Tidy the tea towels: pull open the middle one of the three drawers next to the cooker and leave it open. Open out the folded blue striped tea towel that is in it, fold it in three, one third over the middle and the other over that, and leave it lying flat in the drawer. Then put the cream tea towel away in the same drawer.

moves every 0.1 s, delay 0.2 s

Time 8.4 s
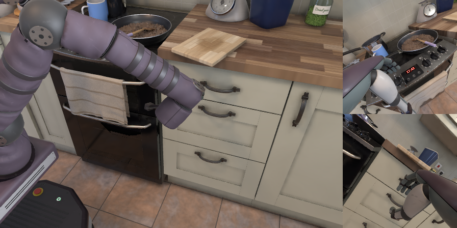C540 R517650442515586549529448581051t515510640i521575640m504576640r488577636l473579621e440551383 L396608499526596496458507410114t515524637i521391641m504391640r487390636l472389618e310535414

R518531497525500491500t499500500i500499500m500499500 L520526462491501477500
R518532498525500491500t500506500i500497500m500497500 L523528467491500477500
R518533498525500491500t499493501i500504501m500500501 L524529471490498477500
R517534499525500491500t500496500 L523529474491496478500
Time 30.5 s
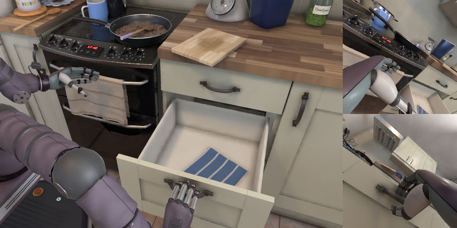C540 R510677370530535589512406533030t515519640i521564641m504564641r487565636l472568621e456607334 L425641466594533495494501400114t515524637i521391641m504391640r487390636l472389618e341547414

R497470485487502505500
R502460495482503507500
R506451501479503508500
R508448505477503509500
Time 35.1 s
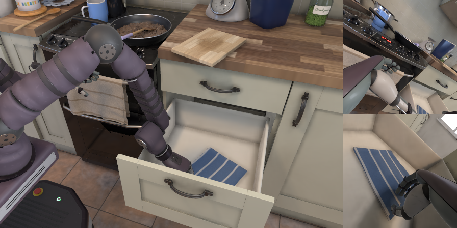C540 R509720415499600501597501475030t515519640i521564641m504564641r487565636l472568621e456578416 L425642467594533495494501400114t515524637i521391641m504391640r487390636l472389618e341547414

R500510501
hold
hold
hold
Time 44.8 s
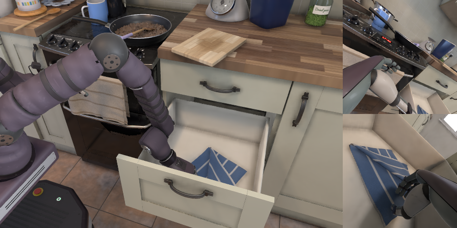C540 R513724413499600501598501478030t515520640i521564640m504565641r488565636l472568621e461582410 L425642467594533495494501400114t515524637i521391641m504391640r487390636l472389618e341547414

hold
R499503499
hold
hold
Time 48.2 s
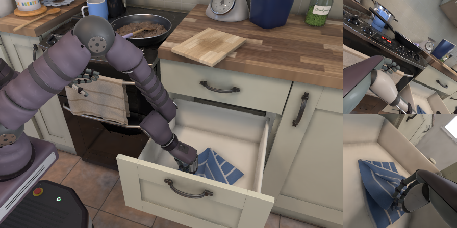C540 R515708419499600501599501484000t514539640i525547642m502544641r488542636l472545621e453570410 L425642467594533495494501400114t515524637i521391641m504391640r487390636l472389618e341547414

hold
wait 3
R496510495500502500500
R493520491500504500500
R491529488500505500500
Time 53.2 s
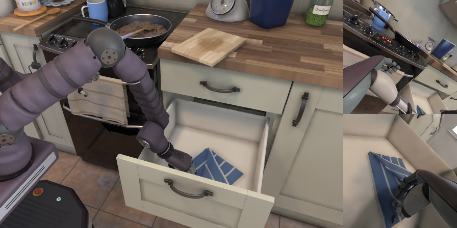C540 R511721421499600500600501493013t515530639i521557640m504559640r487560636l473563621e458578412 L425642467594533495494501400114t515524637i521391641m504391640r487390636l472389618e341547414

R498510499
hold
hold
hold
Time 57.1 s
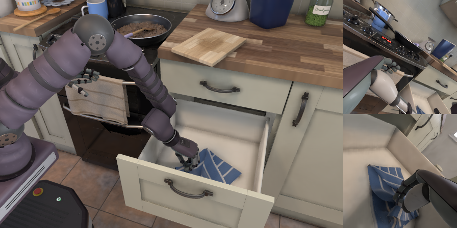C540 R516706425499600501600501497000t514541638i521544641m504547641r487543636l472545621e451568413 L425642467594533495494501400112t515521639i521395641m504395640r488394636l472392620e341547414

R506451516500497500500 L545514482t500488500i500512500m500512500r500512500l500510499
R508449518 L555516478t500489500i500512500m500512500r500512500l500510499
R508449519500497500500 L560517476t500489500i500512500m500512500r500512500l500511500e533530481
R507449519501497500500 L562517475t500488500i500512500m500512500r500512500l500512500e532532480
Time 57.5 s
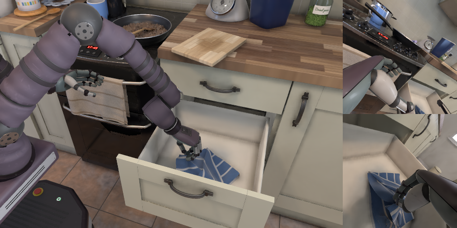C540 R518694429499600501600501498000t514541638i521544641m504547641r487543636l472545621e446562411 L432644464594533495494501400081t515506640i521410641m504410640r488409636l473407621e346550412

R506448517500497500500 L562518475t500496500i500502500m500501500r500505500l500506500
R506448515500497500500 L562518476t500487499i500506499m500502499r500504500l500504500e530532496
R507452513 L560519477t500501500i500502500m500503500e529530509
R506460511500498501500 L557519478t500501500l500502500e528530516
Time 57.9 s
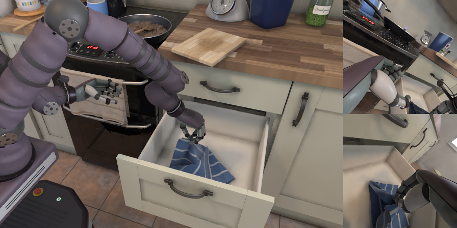C540 R520679435500600501600500501000t514541638i521544641m504547641r487543636l472545621e442555400 L451649457594532495494501400055t515493640i521423641m504423641r488423636l473420621e356560406

R504473507 L555520478t500499500i500503500m500501500e527532518
L554521478t501483498i500510498m500504499e526535517
R500493501501499500500 L553520479t500496500i500502500m500502500e526538514
L551519481t500506501i500495501m500500501e524539512
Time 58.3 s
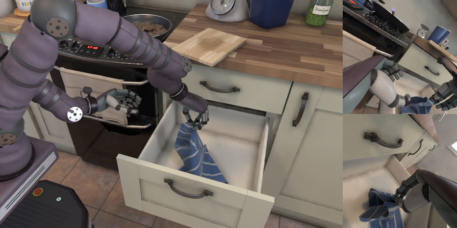C540 R523665439499600501600501503000t514541638i521544641m504547641r487543636l472545621e439552394 L472657449594533495494501400047t515489640i521428640m504425640r488425636l473422621e367572410

L547516483t499510501
L540513485i500497500
L527508489
hold
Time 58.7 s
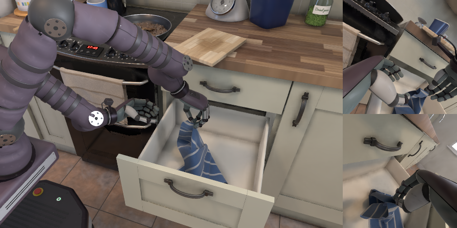C540 R523665439499600501600501504000t514541638i521544641m504547641r487543636l472545621e439552393 L488663443594533495495501400049t515490640i521426641m504426641r488425636l473422621e374584413

L505500498
hold
hold
hold
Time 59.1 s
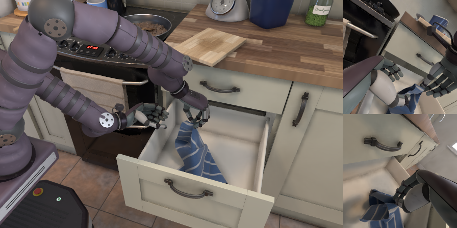C540 R523665439499600501600501504000t514541638i521544641m504547641r487543636l472545621e439552393 L494664441594533495495501400050t515490640i521426640m504426641r488425636l473422621e375587414

hold
hold
hold
hold
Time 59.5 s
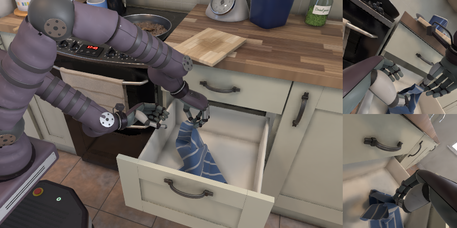C540 R523665439499600501600501504000t514541638i521544641m504547641r487543636l472545621e439552393 L494664441594533495494501400050t515490640i521426640m504426641r488425636l473422621e375587414

R500484497500500497500
R501468495500501495500
R503450491500501492500
R505440489500501491500
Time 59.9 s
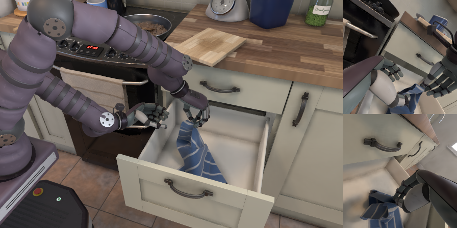C540 R523663439500600501600500504000t514542638i521544641m504547641r487543636l472545621e438551393 L494665442594533495494501400050t515490640i521426640m504426641r488425636l473422621e375587414

R506436487500501490500
R507435487500501489500
R507434487500501489500
R507433487500501488500
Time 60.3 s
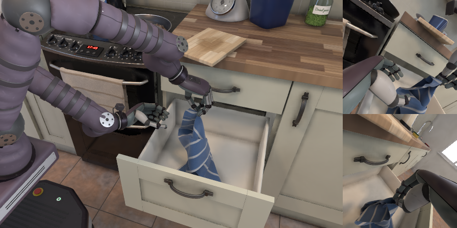C540 R526643435511599502599489503000t514541638i521544641m504547641r487543636l472545621e429545385 L494664441594533495494501400050t515490640i521426640m504426641r488425636l473422621e375587414

R505434488500501488500
R502436490500501488500
R500437492500502488500
R499437493500502487500
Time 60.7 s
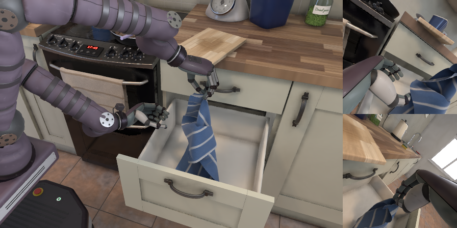C540 R529622431524597502597476502000t514542638i521544641m504547641r487543636l472545621e420541379 L494664441594533495494501400050t515490640i521426640m504426641r488425636l473422621e375587414

R498438494500502487500
R498438494500502486500
R497440494500501486500
R497440493500502486500
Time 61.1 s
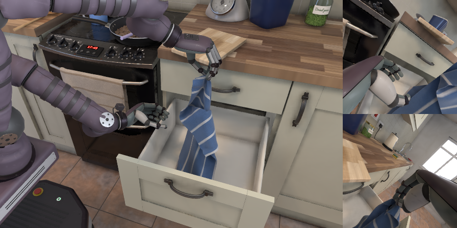C540 R529603430537593501593463500000t514542638i521544641m504547641r487543636l472545621e413539373 L494664441594533495494501400050t515490640i521426640m504426641r488425636l473422621e375587414

R498440494500501487500
R499439494500502487500
R500444494500502488500
R500453494500502489500
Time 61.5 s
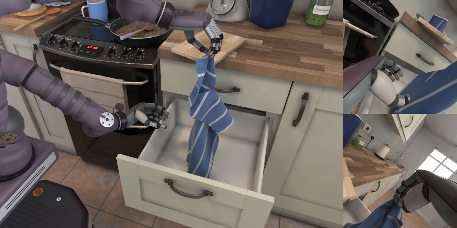C540 R530584428550587501587450499000t514542638i521544641m504547641r487543636l472545621e408538369 L494664441594533495494501400050t515490640i521426640m504426641r488425636l473422621e375587414

R500468495
R500482497
R500492499500500498500
hold
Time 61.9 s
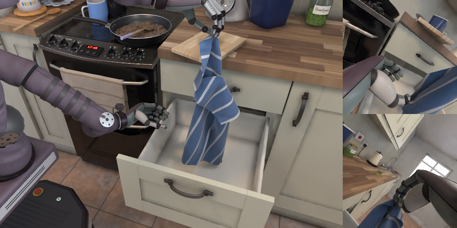C540 R530572426558582500582443497000t514542638i521544641m504548641r487543636l472545621e406538367 L494664441594533495494501400050t515490640i521426640m504426641r488425636l473422621e375587414

hold
hold
hold
hold
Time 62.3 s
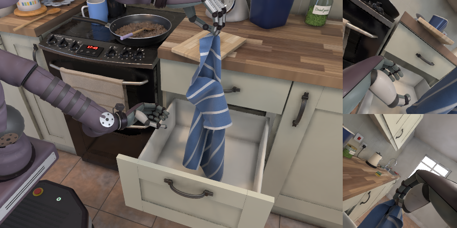C540 R531571426558581500581442497000t514542638i521544641m504548641r487543636l472545621e406538367 L494664441594533495494501400050t515490640i521426640m504426641r488425636l473422621e375587414

hold
hold
hold
hold
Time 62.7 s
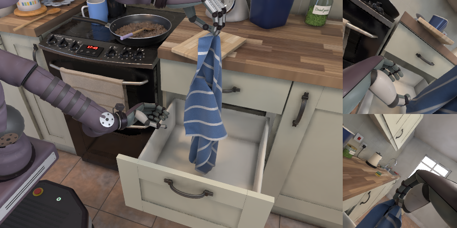C540 R531571426558581500581442497000t514542638i521544641m504548641r487543636l472545621e406538367 L494664441594533495494501400050t515490640i521426640m504426641r488425636l473422621e375587414

hold
hold
hold
hold
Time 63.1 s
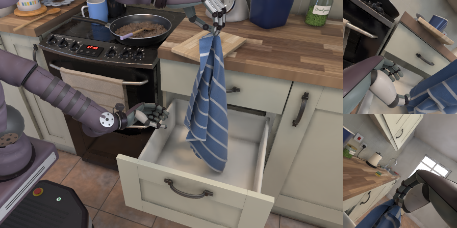C540 R531571426558581500581442497000t514542638i521544641m504548641r487543636l472545621e406538367 L494664441594533495494501400050t515490640i521426640m504426641r488425636l473422621e375587414

hold
hold
hold
hold
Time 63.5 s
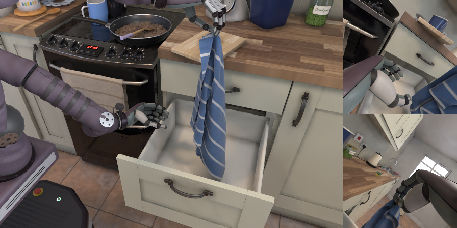C540 R531571426558581500581442497000t514542638i521544641m504548641r487543636l472545621e406538367 L494664441594533495494501400050t515490640i521426640m504426641r488425636l473422621e375587414

hold
hold
hold
hold
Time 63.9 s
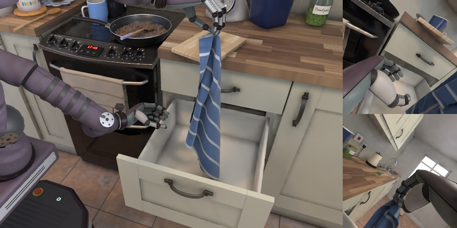C540 R531571426558581500581442497000t514542638i521544641m504548641r487543636l472545621e406538367 L494664441594533495494501400050t515490640i521426640m504426641r488425636l473422621e375587414

hold
hold
hold
hold
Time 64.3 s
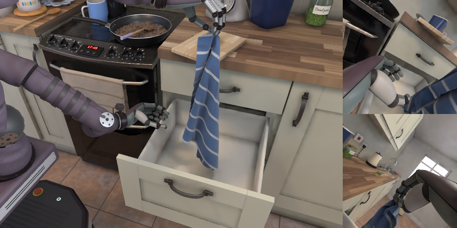C540 R531571426558581500581442497000t514542638i521544641m504548641r487543636l472545621e406538367 L494664441594533495494501400050t515490640i521426640m504426641r488425636l473422621e375587414

hold
hold
hold
hold
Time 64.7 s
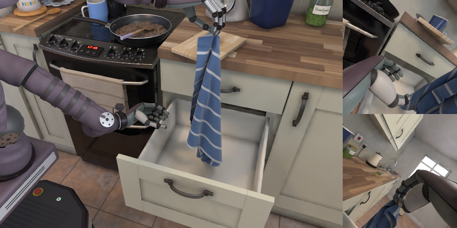C540 R531571426558581500581442497000t514542638i521544641m504548641r487543636l472545621e406538367 L494664441594533495494501400050t515490640i521426640m504426641r488425636l473422621e375587414

hold
hold
hold
hold
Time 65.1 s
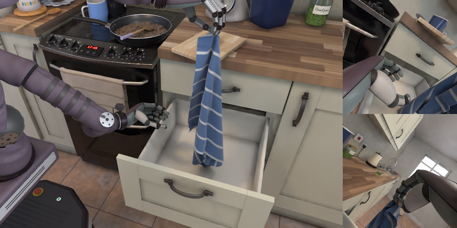C540 R531571426558581500581442497000t514542638i521544641m504548641r487543636l472545621e406538367 L494664441594533495494501400050t515490640i521426640m504426641r488425636l473422621e375587414

hold
hold
hold
hold
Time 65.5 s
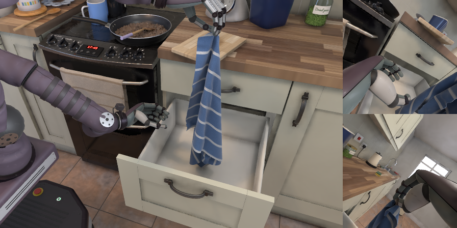C540 R531571426558581500581442497000t514542638i521544641m504548641r487543636l472545621e406538367 L494664441594533495494501400050t515490640i521426640m504426641r488425636l473422621e375587414

hold
hold
hold
hold
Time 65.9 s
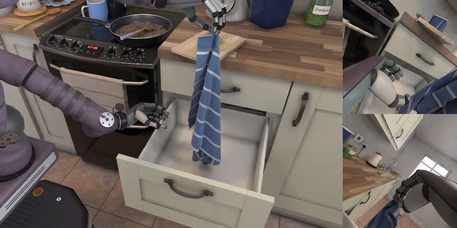C540 R531571426558581500581442497000t514542638i521544641m504548641r487543636l472545621e406538367 L494664441594533495494501400050t515490640i521426640m504426641r488425636l473422621e375587414

hold
hold
hold
hold
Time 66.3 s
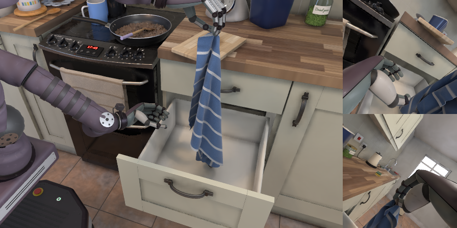C540 R531571426558581500581442497000t514542638i521544641m504548641r487543636l472545621e406538367 L494664441594533495494501400050t515490640i521426640m504426641r488425636l473422621e375587414

hold
hold
hold
hold
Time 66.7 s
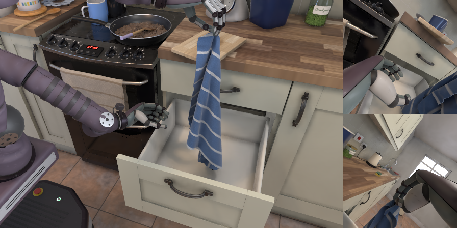C540 R531571426558581500581442497000t514542638i521544641m504548641r487543636l472545621e406538367 L494664441594533495494501400050t515490640i521426640m504426641r488425636l473422621e375587414

hold
hold
hold
hold
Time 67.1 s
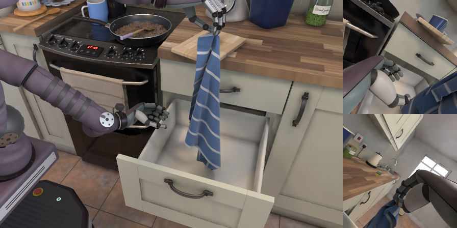C540 R531571426558581500581442497000t514542638i521544641m504548641r487543636l472545621e406538367 L494664441594533495494501400050t515490640i521426640m504426641r488425636l473422621e375587414

hold
hold
hold
hold
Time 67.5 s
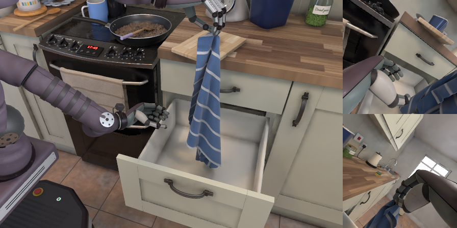C540 R531571426558581500581442497000t514542638i521544641m504548641r487543636l472545621e406538367 L494664441594533495494501400050t515490640i521426640m504426641r488425636l473422621e375587414

hold
hold
hold
hold
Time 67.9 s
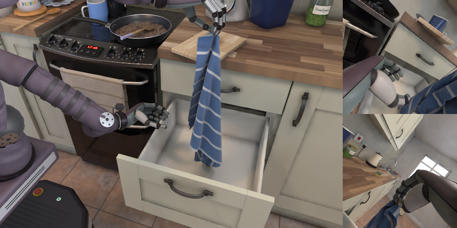C540 R531571426558581500581442497000t514542638i521544641m504548641r487543636l472545621e406538367 L494664441594533495494501400050t515490640i521426640m504426641r488425636l473422621e375587414

hold
hold
hold
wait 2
Re496498506
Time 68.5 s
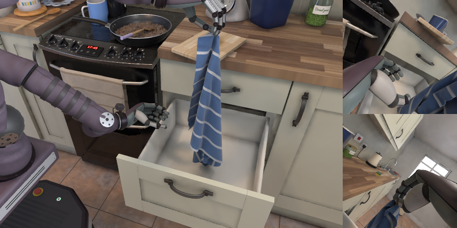C540 R531571426558581500581442497000t514542638i521544641m504548641r487543636l472545621e406538367 L494664441594533495494501400050t515490640i521426640m504426641r488425636l473422621e375587414

Re493496509
Re492496511
Re492496511
Re492496512
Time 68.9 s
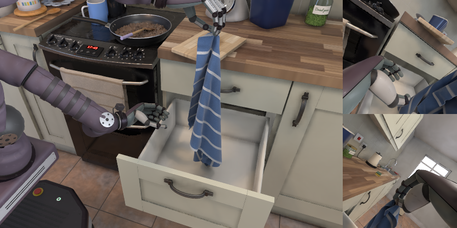C540 R531571426558581500581442497000t514542638i521544641m504548641r487543636l472545621e405537369 L494664441594533495494501400050t515490640i521426640m504426641r488425636l473422621e375587414

hold
R498498500e492496512
Re492497513
Re491497514
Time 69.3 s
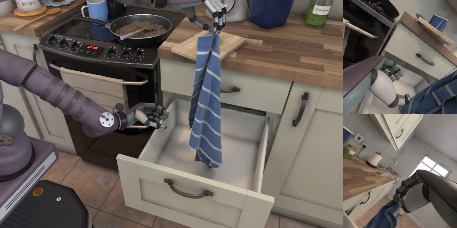C540 R531571426558581500581442497000t514542638i521544641m504548641r487543636l472545621e402536373 L494664441594533495494501400050t515490640i521426640m504426641r488425636l473422621e375587414

Re492497514
Re493497514
L498496499t500495499i500505500m500504499r500505500l500505500
R499499499e496499509 L496490497499499498500
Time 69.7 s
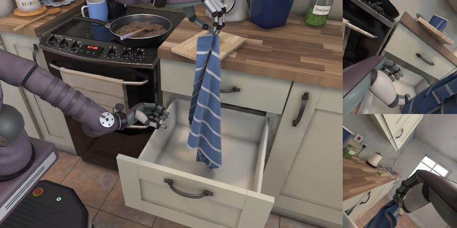C540 R530571426558581500581442497000t514542638i521544641m504548641r487543636l472545621e400535376 L494664441594533495494501400050t515490640i521426640m504426641r488425636l473422621e375587414

R498499499500501500500 L494483496499498497500t500498500i500501500m500501500
R497499499500502500500 L493478495499497496500t501489499i500504499m500503500
R497499500500504500500 L492476495500497496500t500498500i500502500m500501500
R496500501500507500500 L492477495500497497500t501489499i500508499m500504499
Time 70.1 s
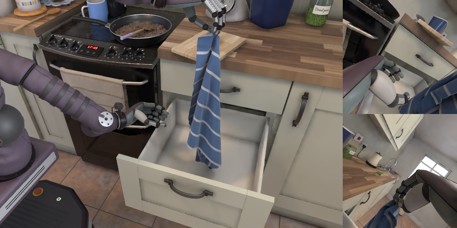C540 R530571426558581500581442497000t514542638i521544641m504548641r487543636l472545621e398535379 L493661441595531496496501400042t515486639i521429640m504429640r488430636l473427621e374585413

R496500502500510500500 L492476495500497496500t499505501i500499501m500500501
R495500504500514500500 L493476495499497497500m500499501
R494499505500517500500 L494479495499498497500m500498500
R493500506500520500500 L497485497
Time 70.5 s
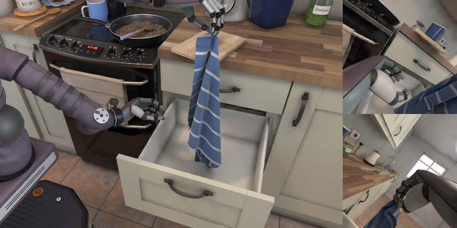C540 R530572426558582496581442492000t514542638i521544641m504547641r487543636l472545621e398535380 L491655440596528499499501400030t516479639i521435640m504432640r488430636l473427621e372581412

R492499506500523499500 L498492498500499499500t500501500
R492500506499525499500
R492500506500526499500 L499498499
R492500506500525500500
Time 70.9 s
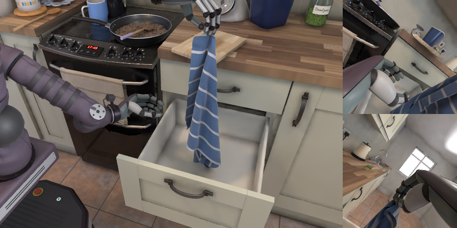C540 R528572427556582485578442476000t514542638i521544641m504548641r487543636l472545621e405536382 L490650439597525500500500400040t515485640i521431641m504430640r488430636l473427621e370578411

R493502505500524500500
R493503505500522500500
R494505504499520500500
R495504503499517500500
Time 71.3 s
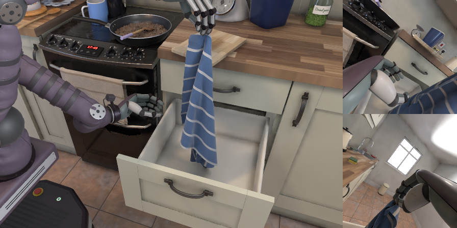C540 R525572428549582470568442454000t514542638i521544641m504548641r487543636l472545621e425543385 L490650439597525501501500400040t515486640i521431641m504430640r488430636l473427621e370578411

R496504502499513500500
R496503502500510500500
R497502501500507500500e516510506
hold
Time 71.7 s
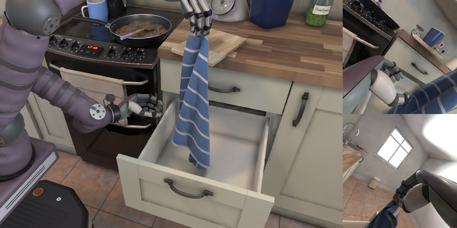C540 R524574428543581461559442443000t513542638i521544641m504548641r487543636l472545621e434548389 L490650439597525501501500400040t515486640i521431641m504430640r488430636l473427621e370578411

R498500500
hold
hold
hold
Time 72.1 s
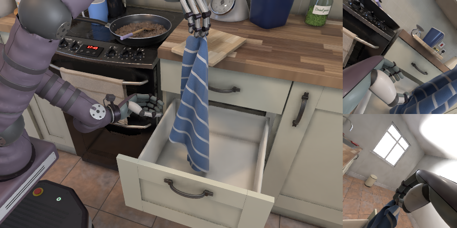C540 R523575429541582459556442441000t513542638i521544641m504548641r487543636l472545621e437550390 L490650439597525501501500400040t515486640i521431641m504430640r488430636l473427621e370578411

hold
hold
hold
hold
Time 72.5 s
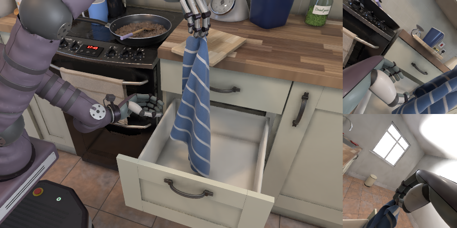C540 R523575429541582459556442441000t513542638i521544641m504548641r487543636l472545621e437550390 L490650439597525501501500400040t515486640i521431641m504430640r488430636l473427621e370578411

hold
hold
hold
hold
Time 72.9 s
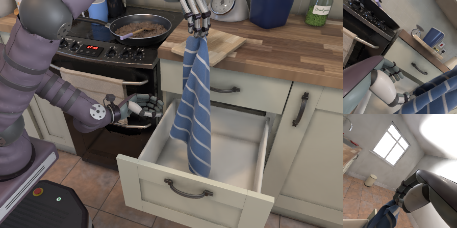C540 R523575429541582459556442441000t513542638i521544641m504548641r487543636l472545621e437550390 L490650439597525501501500400040t515486640i521431641m504430640r488430636l473427621e370578411

hold
hold
hold
hold
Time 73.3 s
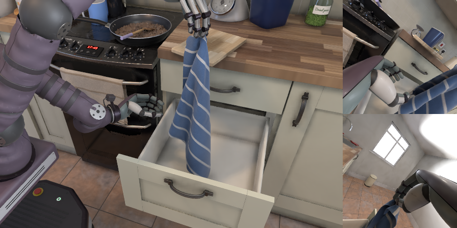C540 R523575429541582459556442441000t513542638i521544641m504548641r487543636l472545621e437550390 L490650439597525501501500400040t515486640i521431641m504430640r488430636l473427621e370578411

hold
hold
hold
hold
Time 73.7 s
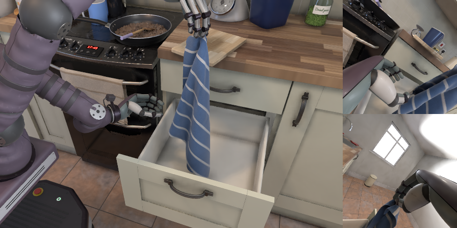C540 R523575429541582459556442441000t513542638i521544641m504548641r487543636l472545621e437550390 L490650439597525501501500400040t515486640i521431641m504430640r488430636l473427621e370578411

hold
hold
hold
hold
